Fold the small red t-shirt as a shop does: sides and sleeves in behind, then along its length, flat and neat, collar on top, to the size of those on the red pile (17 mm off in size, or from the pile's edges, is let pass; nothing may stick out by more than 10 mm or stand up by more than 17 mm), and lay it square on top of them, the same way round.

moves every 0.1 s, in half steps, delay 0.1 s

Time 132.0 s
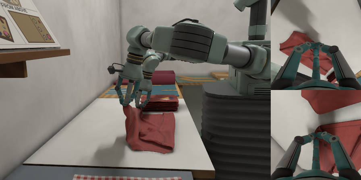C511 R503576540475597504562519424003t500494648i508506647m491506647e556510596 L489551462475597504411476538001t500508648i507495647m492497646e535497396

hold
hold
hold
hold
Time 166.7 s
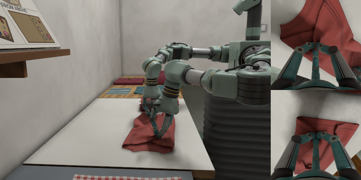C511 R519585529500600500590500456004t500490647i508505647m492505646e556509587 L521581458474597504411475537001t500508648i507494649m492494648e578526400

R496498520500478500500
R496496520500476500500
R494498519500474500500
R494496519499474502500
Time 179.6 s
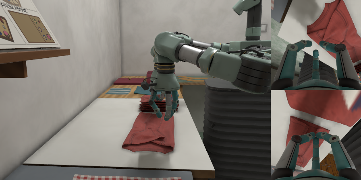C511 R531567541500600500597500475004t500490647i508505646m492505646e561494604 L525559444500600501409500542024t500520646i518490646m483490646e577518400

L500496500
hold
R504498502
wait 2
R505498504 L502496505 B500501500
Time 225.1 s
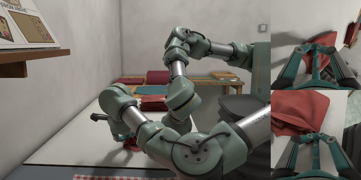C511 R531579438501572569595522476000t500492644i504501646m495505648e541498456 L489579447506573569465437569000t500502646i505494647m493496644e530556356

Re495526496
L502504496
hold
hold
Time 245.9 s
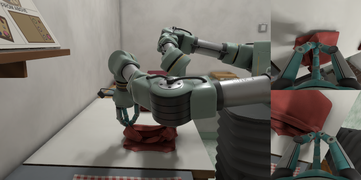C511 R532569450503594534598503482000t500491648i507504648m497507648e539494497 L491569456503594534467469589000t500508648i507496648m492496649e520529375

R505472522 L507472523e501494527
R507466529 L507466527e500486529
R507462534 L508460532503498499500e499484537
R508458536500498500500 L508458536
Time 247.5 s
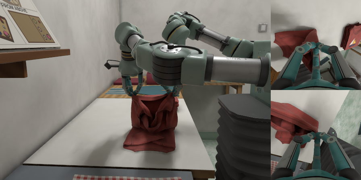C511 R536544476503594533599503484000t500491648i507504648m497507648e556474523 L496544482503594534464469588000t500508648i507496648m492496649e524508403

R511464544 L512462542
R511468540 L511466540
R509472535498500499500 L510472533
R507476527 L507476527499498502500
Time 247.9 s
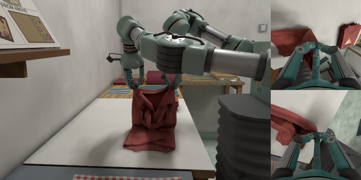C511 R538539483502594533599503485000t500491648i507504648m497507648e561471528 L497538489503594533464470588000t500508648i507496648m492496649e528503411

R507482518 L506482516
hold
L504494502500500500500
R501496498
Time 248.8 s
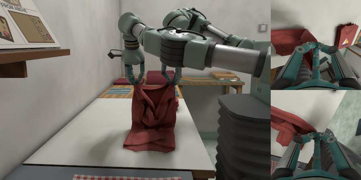C511 R538536486503595532599502485000t500491648i507504648m497507648e564470531 L498536493503594533463470588000t500508648i507496648m492496649e530501415

R501496494
hold
L502498495
hold
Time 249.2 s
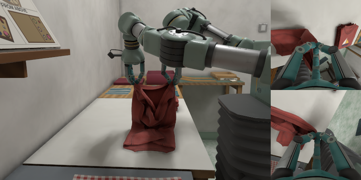C511 R538536486503595532599502485000t500491648i507504648m497507648e564470530 L498536492503594533463470588000t500508648i507496648m492496649e530501414

R503498497
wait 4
R502498496 L502496495
R501498494 L503496493 B500498500
R501498492 L502496490 B500497500
R500496489 L503498488 B500496500
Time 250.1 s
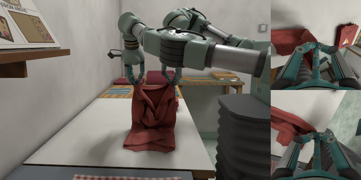C511 R538536486503595532599502485000t500491648i507503648m497507648e563470531 L498536492503594533463470588000t500508648i507496648m492496649e530501414

R501496487 L503498488 B500495500
R501496483 L501498483 B500494500
R500498480 L502498481 B500493500
R501498478 L501498478 B500493500
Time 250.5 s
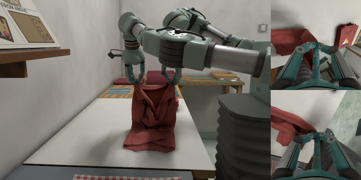C511 R538536486503595532599502485000t500491648i507503648m497507648e563470531 L498536492503594533463470588000t500508648i507496648m492496649e529501414

R500498476 L500498476 B501491501
R500498476 L501496474 B501491501
R499498473 L500498471 B500490500
R500498471 L500498470 B500489500
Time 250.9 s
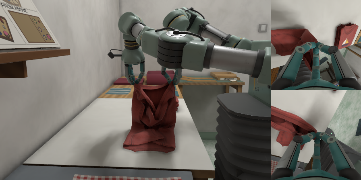C511 R538536486503595532599502485000t500491648i507503648m497507648e561470532 L498536492503594533463470588000t500508648i507496648m492496649e528502414

R501496468 L501496468 B500488500
R499496467 L499496467e490512474 B501487501
R498498464 L498498466 B500486500
R497498462 L497498462 B500485500
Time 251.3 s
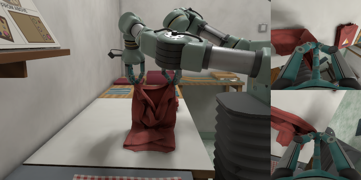C511 R538536486503595532599502485000t500491648i507503648m497507648e559470533 L498536493503594533463470588000t500508648i507496648m492496649e526503414

R497498462 L498498460 B500485500
R498496460 L501496459 B501485501
R497498457 L499496458 B501484501
R498498455 L497498457500502500500 B500484500
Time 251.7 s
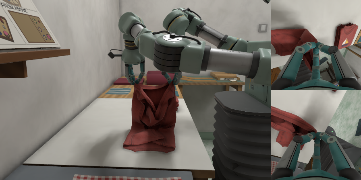C511 R538536486503595532599502485000t500491648i507503648m497507648e557470533 L498536493503594533463470588000t500508648i507496649m492496649e525504414

R498498455 L498498455 B500483500
R500498456 L499498453 B500483500
R499498453 L499498453 B501482501
R497498453 L499498453 B501482501
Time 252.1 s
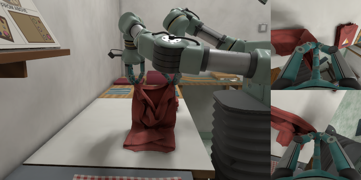C511 R539536486503595533599502485000t500491648i507504648m497507648e555470534 L498536493503594533464470588000t500508648i507496649m492496649e525505414

R495498452 L497498453 B501481501
R497498453 L497498453 B500481500
R498496451500502500500 L498496451 B500481500
R500496452 L500496452 B500481501
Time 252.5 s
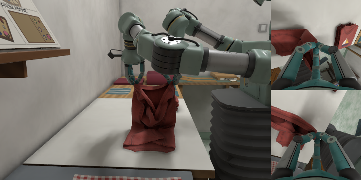C511 R538536487503594533599502486000t500491648i507504648m497507648e554470535 L498536493503594533464470588000t500508648i507496649m492496649e524506414

R498496451 L498496451 B501481501
R496498450 L496498450 B501481501
R496500450 L497498453e498514464 B501481500
R497500453 L498498451e498514464 B500481500
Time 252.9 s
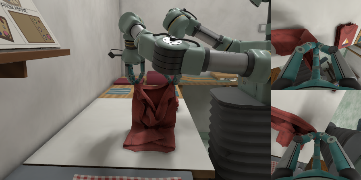C511 R538536486503594533599502485000t500491648i507504648m497507648e553470534 L498536493503594533464470588000t500508648i507496649m492496649e525506414

R499498453 L499496453e500508461 B500481500
R499496453 L499496453e501504463 B500482501
R499496453 L499496453m532518473 B501482501
R497500453 L497500453 B501482501
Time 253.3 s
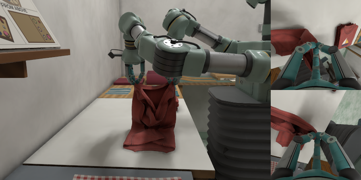C511 R538536486503594533599502485000t500491648i507504648m497507648e552471534 L498535493503594533463470588000t500508648i507496649m492496649e526507415

R496498455 L496498455 B501482500
R497496457 L497496457 B500482500
R499496458 L499496458500502500500 B500483500
R499498458 L501496459 B500483501
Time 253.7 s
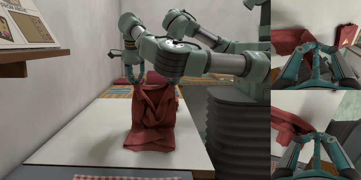C511 R538536486503594533599502485000t500491648i507504648m497507648e553471535 L498536492503594533463470588000t500508648i507496649m492496649e527508416

R499498458 L498498460 B501484501
R498500460 L497498462 B501485501
R497498463 L497498463 B501486500
R498498464 L498498464 B500486500
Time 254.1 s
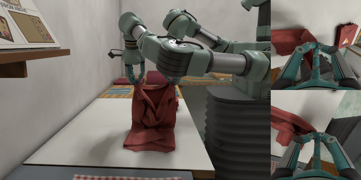C511 R538536486503594533599502485000t500491648i507504648m497507648e553471534 L498536492503594533464470588000t500508648i507496649m492496649e528508417

R499496467 L500496465 B500486500
R500496470499502502500 L500496470 B500487500
R500498471 L501496472 B500488500
R499498473 L499498473 B500489501
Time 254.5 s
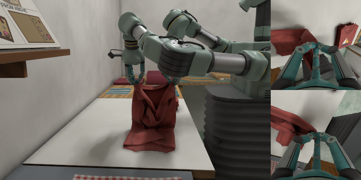C511 R538536486503594533599502485000t500491648i507504648m497507648e554472534 L498536492503594533464470588000t500508648i507496649m492496649e530508418

R501498474 L498498475 B501490501
R500498476 L500498476 B501491500
R500498480 L500498480 B500492500
R499498482 L501498483 B500492500
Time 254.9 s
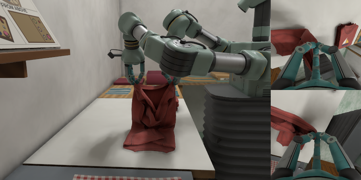C511 R538536485503594533599502484000t500491648i507504648m497507648e555472533 L498536492503594533464470588000t500508648i507496649m492496649e532508418

R502498486 L502496486 B500493500
R501498487 L501496487 B500494500
R500498491 L500498489 B500496500
R502498490 L502498490 B500496500
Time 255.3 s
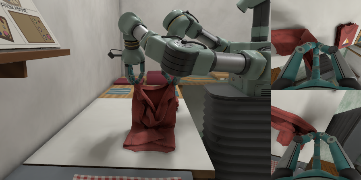C511 R538536485503595533599503485000t500491648i507504648m497507648e556473533 L498536492503594533464470588000t500508648i507496649m492496649e532508419

L501498492
R503498497 B500498500
R503496499
hold
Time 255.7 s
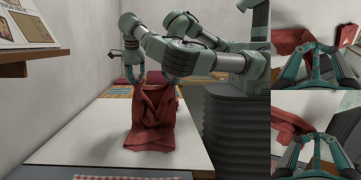C511 R538536485503594533599502484000t500491648i507504648m497507648e556473533 L498536491503594533464470588000t500508648i507497649m492496649e533508419

hold
R504498502
hold
L504496502
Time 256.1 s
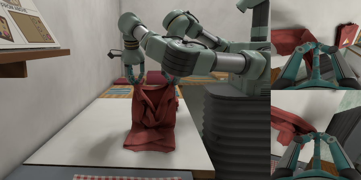C511 R538536485503594533599503485000t500491648i507504648m497507648e556473533 L498536491503594533464470588000t500508648i507497649m492496649e533508419

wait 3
R504500511497500501500 L504500511497500501500
R506504520 L504504519496500500500
R507506529494500499500 L507508529493500501500
R508510536493498501500 L506510536493498501500
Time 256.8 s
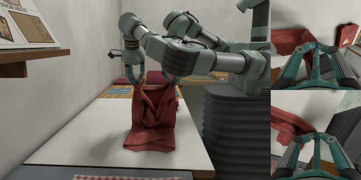C511 R538537485502595532599503484000t500491648i507504648m497507648e556473534 L498536492503595532464471589000t500508648i507497649m492496649e533508420

R508510541491498500500 L507512538493498501500
R509514543491498500500 L508514541491498500500
R508516545491498500500 L509518543491498500500
R509518548491500500500 L507520547488498501500
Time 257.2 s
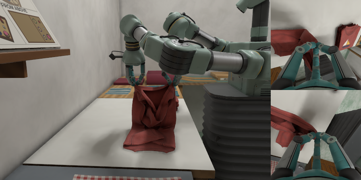C511 R539539491502596528599502485000t500491648i507504648m497507648e554474543 L498538497502596529463474589000t500508648i507496649m492496649e531507425

R510522551489498500500 L508522550488498501500
R511524553489500500500 L508524552488498501500
R511526555487498501500 L509526552488498501500
R510530557487498501500 L509530554487498501500
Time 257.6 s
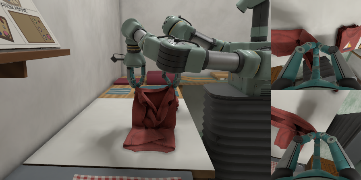C511 R540543499502597522599501486000t500491648i507504648m497507648e551478556 L499542505502597522462480590000t500508648i507496649m492496649e529507434

R510532557487498501500 L511534555487500501500
R512536558487498501500 L511536555486500502500
R512538556487498501500 L511540553486498502500
R511542555487498501500 L509542552486498502500
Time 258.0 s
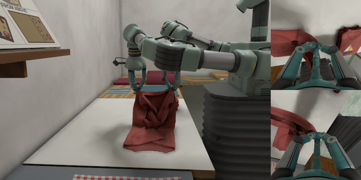C511 R541547506501599516599501487000t500491648i507504648m497507648e550482566 L500547512502599516462486591000t500508648i507496649m492496649e529507441

R511546553487500501500 L510546551486498502500
R511550553487500501500 L510548551487498501500
R509552552486500502500 L508550550487498501500
R510552551486498502500 L509550548486498502500
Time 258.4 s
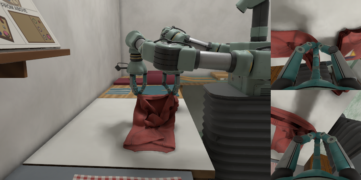C511 R543554515501600509599500487000t500491648i507504648m497507648e550489578 L501554520501600509461492592000t500508648i507496649m492496649e529509451

R508550550486498502500 L507550547486498502500
R509550548487498501500 L510550546488500501500e509526572
R510548546 L509550543490498502500e510532566
R511550544491500500500 L508548541493498501500
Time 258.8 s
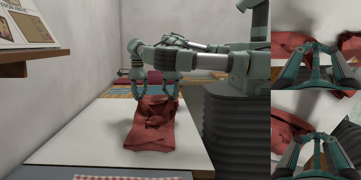C511 R544562522500600501599500488000t500491648i507504648m497507648e552497590 L502562527500600501460499592000t500508648i507496649m492496649e530511462

R508546541 L508546536493498501500
R510546537496500500500 L507544534
R509544535496500500500 L508544532496500500500
R510542533496500500500 L506542531497498501500
